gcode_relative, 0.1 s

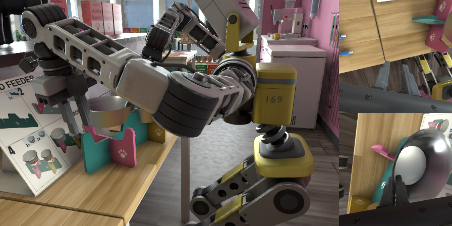R 342 182 173, 38 20 -90, 79 43 43, 4. L 348 431 205, -7 -20 -98, -35 -91 21, 24. Base. Camera 17 911 408, 26 -92 -31, -96 -26 -2

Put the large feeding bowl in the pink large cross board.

T1 G91 G1 X0.2 Y0.4 Z-7.8 A0.0 B0.0 C0.0 S0.0
